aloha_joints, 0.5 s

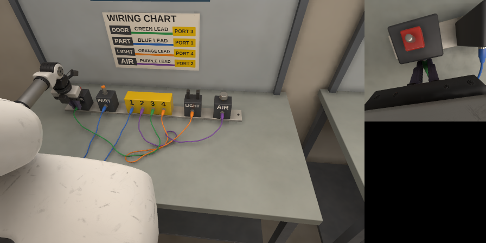R joints -65 96 89 66 85 81 -1, 832 339 56, 21 0 -98, 0 -100 0, 13. Torso joints 555. Base. Camera 59 -272 762, 71 11 -70, 13 -99 -3
[-1.132, 1.672, 1.556, 1.146, 1.490, 1.411, -0.020, 0.12, 0.555, 0.000, 0.000, 0.000]

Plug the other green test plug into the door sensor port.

[-1.135, 1.672, 1.556, 1.149, 1.489, 1.412, -0.020, 0.28, 0.555, 0.000, 0.000, 0.000]
